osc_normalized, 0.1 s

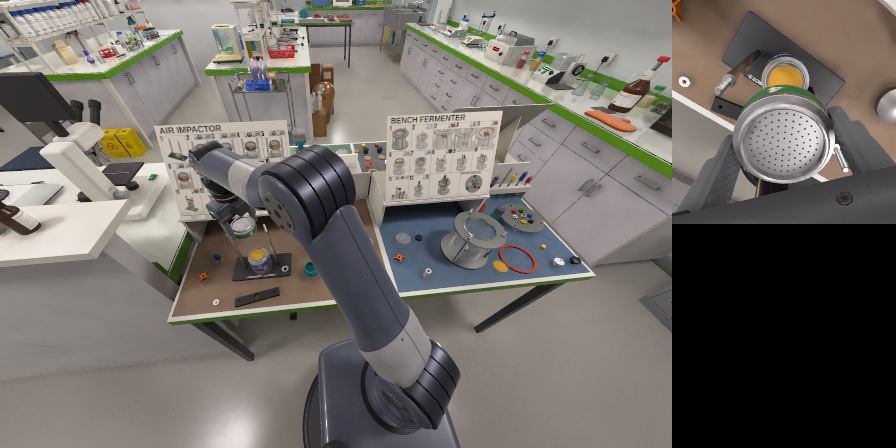R 477 374 245, 0 -1 -100, 79 -62 0, 71. Base. Head -6 49. Camera 19 147 751, 65 -7 -75, -11 -99 0

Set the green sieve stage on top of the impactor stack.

[0.000, 0.003, -0.146, 0.003, 0.007, -0.024, -0.17, 0.000, 0.000, 0.000, 0.000, 0.000]
